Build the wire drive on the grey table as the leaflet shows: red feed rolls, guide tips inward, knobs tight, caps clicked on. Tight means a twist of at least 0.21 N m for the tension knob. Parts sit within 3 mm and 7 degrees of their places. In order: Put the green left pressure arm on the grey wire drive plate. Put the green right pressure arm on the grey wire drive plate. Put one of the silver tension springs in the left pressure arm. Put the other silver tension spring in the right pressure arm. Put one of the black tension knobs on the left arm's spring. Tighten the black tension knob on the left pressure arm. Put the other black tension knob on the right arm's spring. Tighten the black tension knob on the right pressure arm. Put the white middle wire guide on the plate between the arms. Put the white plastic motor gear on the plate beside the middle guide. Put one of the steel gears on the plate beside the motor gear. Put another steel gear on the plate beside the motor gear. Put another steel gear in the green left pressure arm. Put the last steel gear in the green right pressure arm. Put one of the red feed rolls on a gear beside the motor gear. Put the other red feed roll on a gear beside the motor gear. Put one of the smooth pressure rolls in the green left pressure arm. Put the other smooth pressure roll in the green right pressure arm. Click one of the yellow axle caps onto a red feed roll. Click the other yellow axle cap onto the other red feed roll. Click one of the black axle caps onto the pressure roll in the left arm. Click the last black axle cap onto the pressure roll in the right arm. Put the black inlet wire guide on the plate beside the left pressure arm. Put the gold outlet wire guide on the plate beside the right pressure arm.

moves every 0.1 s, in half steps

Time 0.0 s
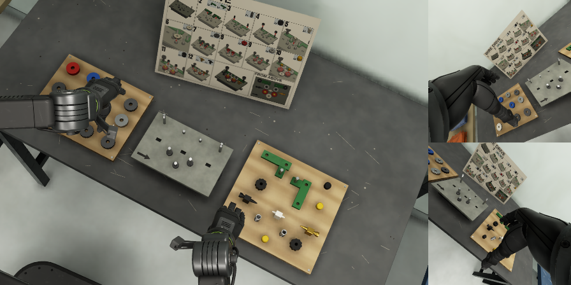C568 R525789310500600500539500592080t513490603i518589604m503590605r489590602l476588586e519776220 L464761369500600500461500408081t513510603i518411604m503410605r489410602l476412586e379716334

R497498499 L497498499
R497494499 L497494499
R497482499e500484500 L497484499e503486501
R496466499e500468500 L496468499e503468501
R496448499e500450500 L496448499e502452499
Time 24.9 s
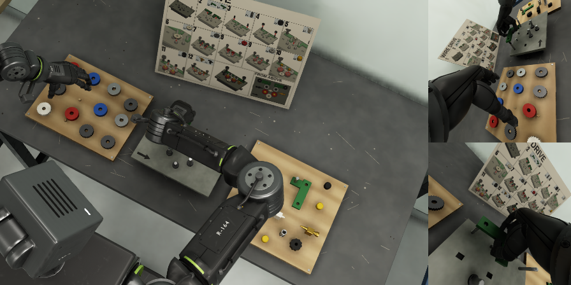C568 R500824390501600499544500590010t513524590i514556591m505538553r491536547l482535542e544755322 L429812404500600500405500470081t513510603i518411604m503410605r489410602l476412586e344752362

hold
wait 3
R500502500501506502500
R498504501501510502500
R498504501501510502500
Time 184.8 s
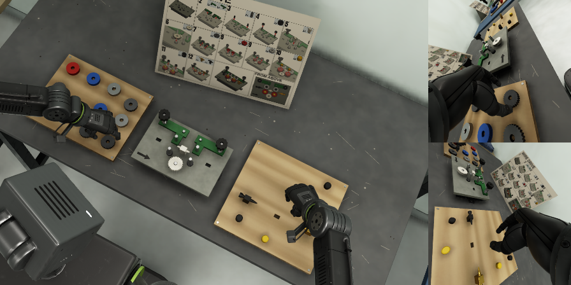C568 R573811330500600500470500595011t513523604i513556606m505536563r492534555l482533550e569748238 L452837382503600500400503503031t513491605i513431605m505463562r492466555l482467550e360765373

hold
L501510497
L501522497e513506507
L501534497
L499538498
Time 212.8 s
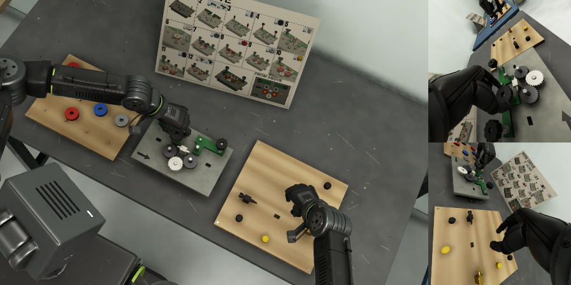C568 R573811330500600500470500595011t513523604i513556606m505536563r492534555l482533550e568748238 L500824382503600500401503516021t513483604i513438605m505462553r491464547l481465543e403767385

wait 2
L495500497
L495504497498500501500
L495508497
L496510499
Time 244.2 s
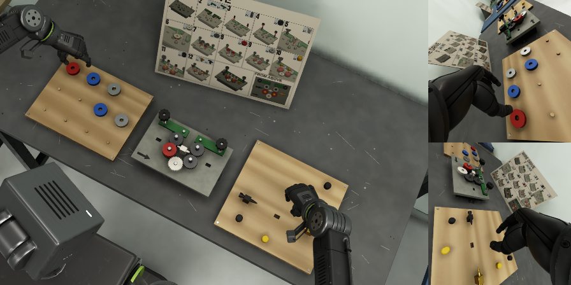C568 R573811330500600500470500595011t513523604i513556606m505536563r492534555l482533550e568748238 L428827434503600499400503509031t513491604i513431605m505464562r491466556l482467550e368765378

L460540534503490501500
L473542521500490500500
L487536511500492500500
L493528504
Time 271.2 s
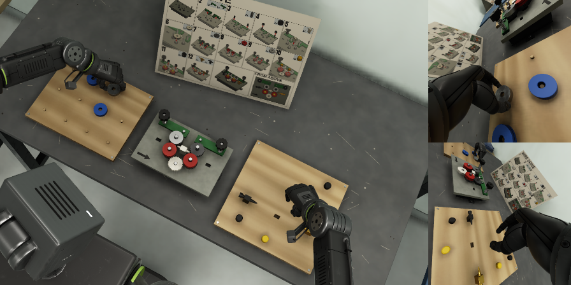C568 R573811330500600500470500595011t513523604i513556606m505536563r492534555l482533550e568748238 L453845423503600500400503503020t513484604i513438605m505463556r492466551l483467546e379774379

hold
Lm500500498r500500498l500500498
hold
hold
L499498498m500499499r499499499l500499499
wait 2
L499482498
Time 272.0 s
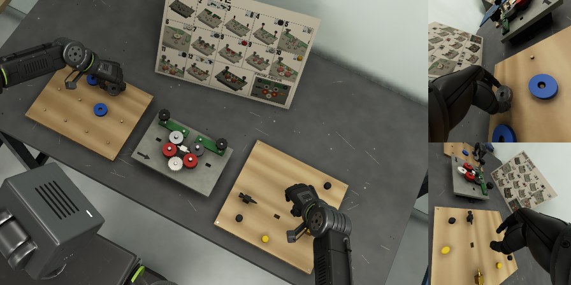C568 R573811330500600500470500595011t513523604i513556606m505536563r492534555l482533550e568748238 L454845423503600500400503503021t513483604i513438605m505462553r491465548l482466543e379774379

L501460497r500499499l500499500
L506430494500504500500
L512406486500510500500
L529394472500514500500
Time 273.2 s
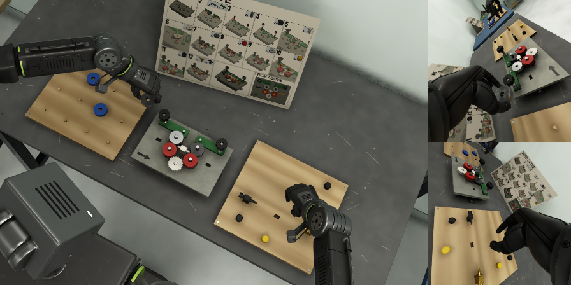C568 R573811330500600500470500595011t513523604i513556606m505536563r492534555l482533550e568748238 L481815402502600500403502524021t513483604i513438605m505462553r491464547l482465543e388762385

L599498416499518498500e589502510
L599502416499518498500
L596504417500516500500
L589506424500516500500
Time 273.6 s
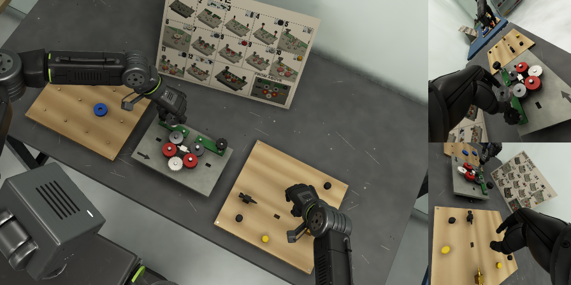C568 R573811330500600500470500595011t513523604i513556606m505536563r492534555l482533550e568748238 L499816387502600499406502534021t513483604i513438605m505462553r491464547l482465543e403763386

L581508430500516500500
L569512438499516498500t500488498i502514497r500499500
L559514448501516497500e565512486
L544520461501516497500e554516485
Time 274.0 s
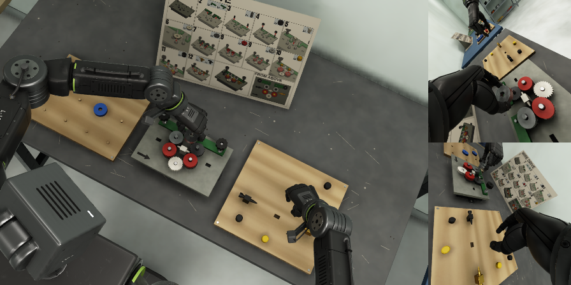C568 R573811330500600500470500595011t513523604i513556606m505536563r492534555l482533550e568748238 L510818378502600499409502542021t513484604i513438605m505462553r492464547l482465543e416765385

L533526471501516497500e546516486
L517526482
L508524491
L499516496500502500500
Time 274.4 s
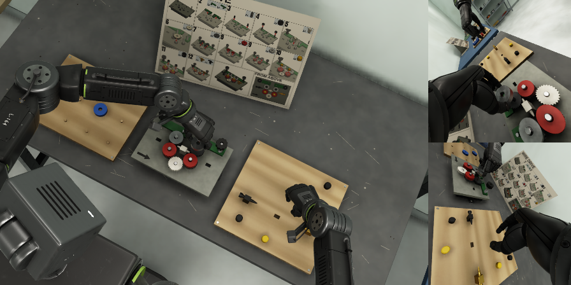C568 R573811330500600500470500595011t513523604i513556606m505536563r492534555l482533550e568748238 L515823374502600499412502548021t512484604i513438605m505462553r492464547l482465543e421767383

L497512499
hold
hold
L497498499
hold
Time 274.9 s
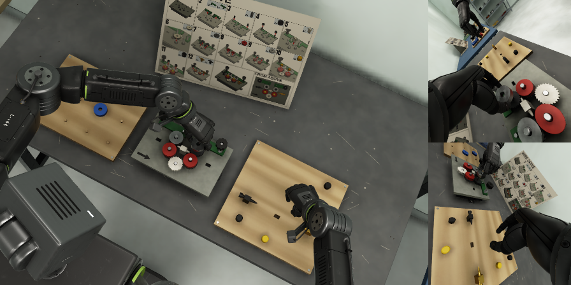C568 R573811330500600500470500595011t513523604i513556606m505536563r492534555l482533550e568748238 L515824374502600499413502549021t512484604i513438605m505462553r492464547l482465543e422768382

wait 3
L496498499
hold
hold
L496498499
L495502497499500498500t501486497i501513497
L495506497
L495510497
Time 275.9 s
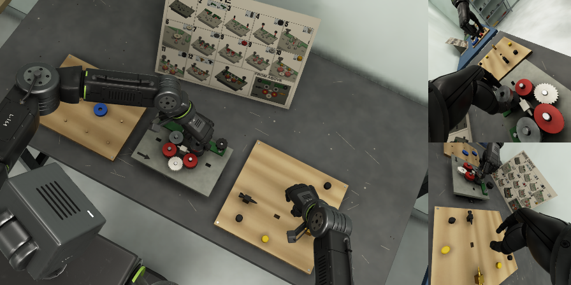C568 R573811330500600500470500595011t513523604i513556606m505536563r492534555l482533550e568748238 L515824374502600499413503548021t513484604i513438605m505462553r492464547l482465543e421769382

L496510499
L496510499
L497512499
L497512499
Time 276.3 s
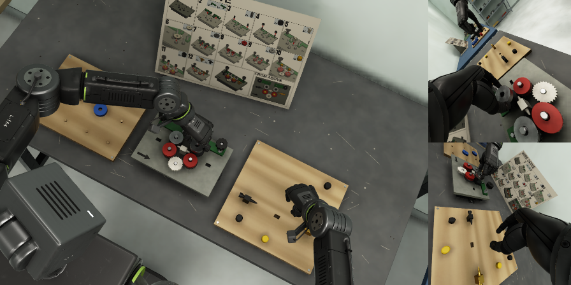C568 R573811330500600500470500595011t513523604i513556606m505536563r492534555l482533550e568748238 L515826374503600499413503548021t513484604i513438605m505462553r492464547l482465543e421770382

L497512499
L497512499
L496512499
L496512499
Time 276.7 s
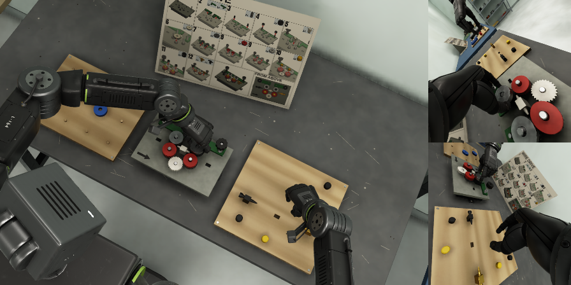C568 R573811330500600500470500595011t513523604i513556606m505536563r492534555l482533550e568748238 L515829374503600499413503548021t513483604i513438605m505462553r492464547l482465543e422771381

L496512499
L497512499
L497510499
hold
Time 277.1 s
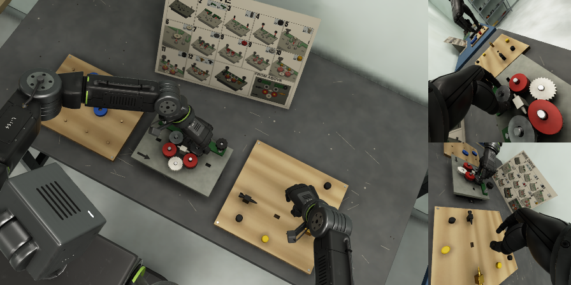C568 R573811330500600500470500595011t513523604i513556606m505536563r492534555l482533550e568748238 L515831374503600499413503548021t513483604i513438605m505462553r492464547l482465543e422773381

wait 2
Lt501491498i501510498
Lt500497500i500503500
Lt500501500i500499500
Lt500501500i500499500
Lt500501500i500498500
Lt500502500i500498500
Lt500503500i500497500
Lt500503500i500498500m500500502r500500501l500500501
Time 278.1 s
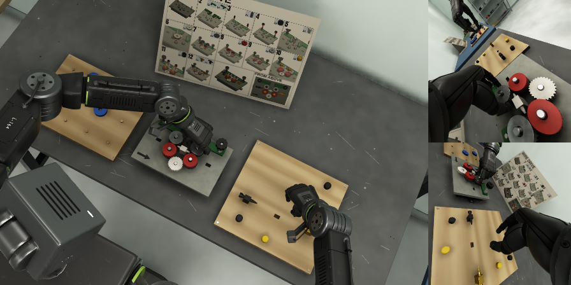C568 R573811330500600500470500595011t513523604i513556606m505536563r492534555l482533550e568748238 L515831374503600499413503548026t512487604i512434605m505462553r492464547l482465543e422773381

Lm500500505r500502503l500502502
Lm500501506r500503504l501503503
R495498497t500498500i500502499 L497496499m500501506r500501505l500501503
R484498484t500496500i500503499 L496480499l500500503
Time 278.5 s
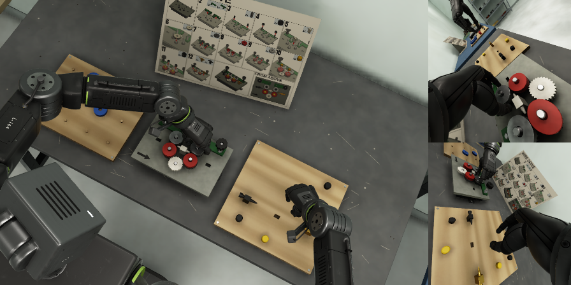C568 R573811330500600500470500595011t512523604i513556605m505536563r492534555l482533550e568748238 L515831374503600499413503548028t512488604i512433605m505463559r492466552l482467546e422773381

R471500467i500503500 L494460500500498500500m500500503r500500503l500500502
R452508442502500499500 L482430504500490500500e477456520
R441522426 L466410506500482500500r500500502l500500501
R445550431503500501500 L440404517500476500500r500500501l500500501
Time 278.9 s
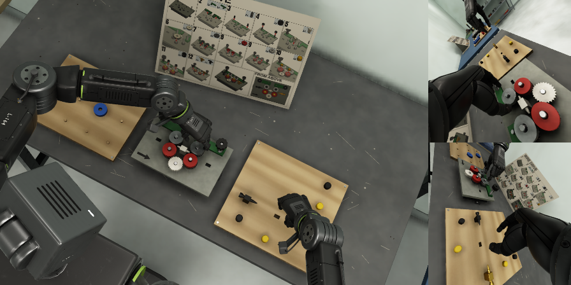C568 R567813323501600501470500595016t512519604i513560605m505536563r492534555l482533550e565750230 L513822375503600499411503545028t512488604i512433605m505464562r492466555l482467548e418767383

R457574449 L414412527501472502500l501500501
R472588471 L394432536501472502500l501500501
R484586484501500502500 L381450542499472503500e377460509
R491576490 L373466544499472503500l500500501e372468499
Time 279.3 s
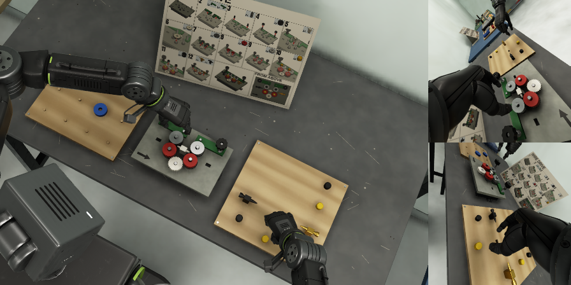C568 R562824316500600501470499595016t512519604i513560605m505536563r492534555l482533550e564751227 L500811379503600500405502532028t512488604i512433605m505463562r492466555l482467549e401759387

R496562493502500499500 L369476543499472503500e371472488
R496546495502500499500 L368486542499472503500
R497534497 L366492540499472503500
R497520499 L367498542499472503500
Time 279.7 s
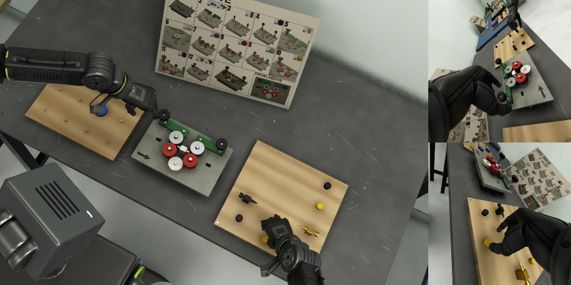C568 R561835315499600502470498595016t512519604i513560605m505536563r492534555l482533550e565752231 L477807387502600500401502514028t512488604i512433605m505463562r492466555l482467550e380755384

R498512501 L367500544499470503500
L367502544501472502500
L371504543501472502500
L379506540501472502500
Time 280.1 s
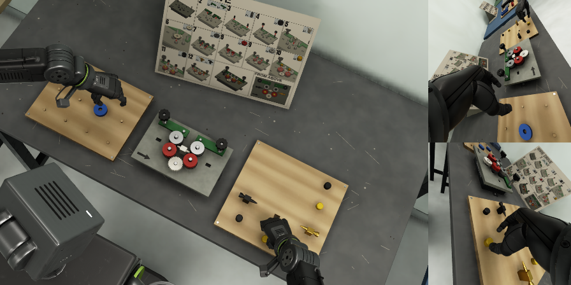C568 R561837316499600502470498595016t512519604i513560605m505536563r492534555l482533550e566752232 L455807394502600501400502498028t512488604i512433605m505463562r492466555l482467550e360754375

L387508536499470503500
L401508531499472503500
R499500498 L414510527499472503500
L429512522501472502500
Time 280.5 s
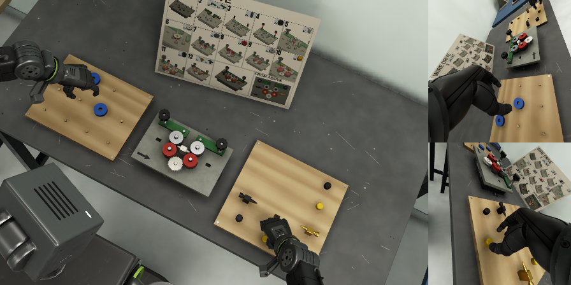C568 R561837316499600502470498595016t512519604i513560605m505536563r492534555l482533550e566752232 L438808400501600500402501481028t512488604i512433605m505463562r492466555l482467550e349752366

L445514517501472502500
L462510512
L477508507
L488506502500496500500
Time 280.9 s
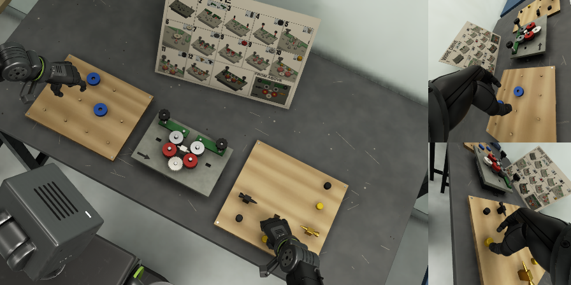C568 R561837315499600502470498595016t512519604i513560605m505536563r492534555l482533550e566752232 L431810403500600500405500470028t512488604i512433605m505463562r492466555l482467550e344752362

L496506499
L497504499
hold
hold
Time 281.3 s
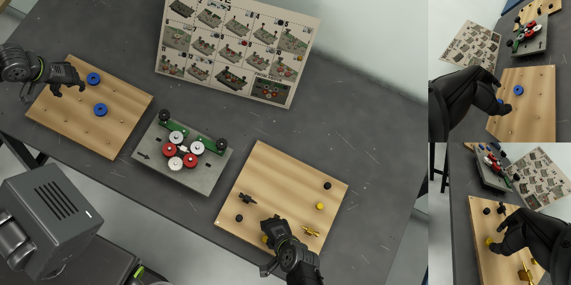C568 R561837315499600502470498595016t512519604i513560605m505536563r492534555l482533550e566752232 L430811403500600500405500469028t512488604i512433605m505463562r492466555l482467550e344752362

hold
hold
hold
L501500497
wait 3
R500508500
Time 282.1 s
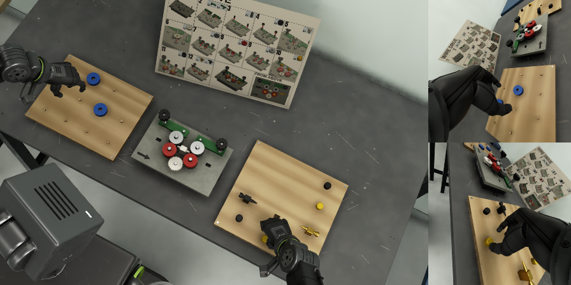C568 R561837315499600502470498595016t512519604i513560605m505536563r492534555l482533550e566752232 L431811403500600500405500469028t512488604i512433605m505463562r492466555l482467550e344752362

R500520500500502500500
R500532500
R500536500
R499532498
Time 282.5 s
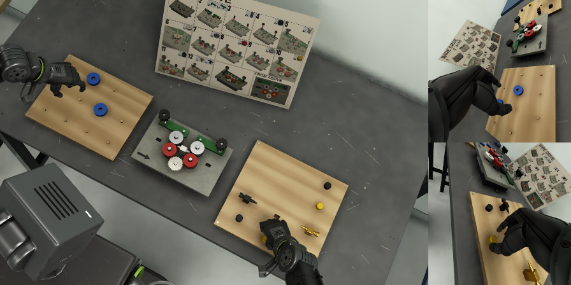C568 R562842316499600502471498596016t512519604i513560605m505536563r492534555l482533550e567752235 L431811403500600500405500469028t512488604i512433605m505463562r492466555l482467550e344752362

R499522498
R499512498
hold
hold
Rt500503500i499497500
